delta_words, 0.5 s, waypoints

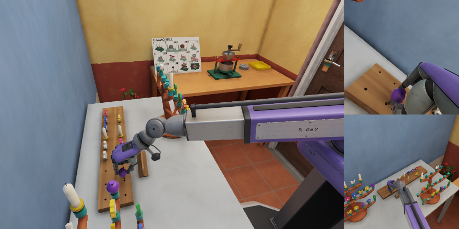R -166 589 423, -15 99 -4, -95 -16 -26, 8, tips 15 25 122, 15 65 123, 7 32 72, -8 29 66, -17 31 58. Base. Camera 1468, 2 60 80, 100 -4 0

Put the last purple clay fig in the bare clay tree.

R right 17 up 84 away 52 tipaway 0 close 8t501509498i501492499m500501500r500501498l501501501 B500500500
